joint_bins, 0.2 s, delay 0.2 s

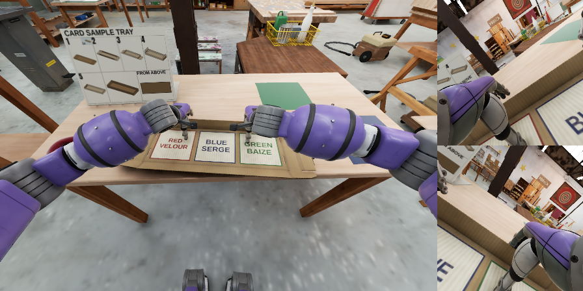R joints 96 38 -86 107 20 -72 81, 589 -93 868, 23 0 -97, 97 -2 23, 63, tips 15 -12 123, 21 63 125, 4 67 125, -13 65 120. L joints 75 42 -59 109 19 -69 59, 591 143 868, 23 -1 -97, -97 2 -23, 96, tips 15 9 123, 21 -103 125, 4 -103 126, -13 -104 121. Torso joints 401. Base. Camera 170 3 1274, 62 3 -78, 4 -100 0

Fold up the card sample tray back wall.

128 128 128 128 128 128 128 126 128 128 128 128 128 128 128 128 128 128 128 128 128 128 128 128 128 128 128 209 128 128 128 129 138 130 127 133 128 127 134 129 128 128 128 128
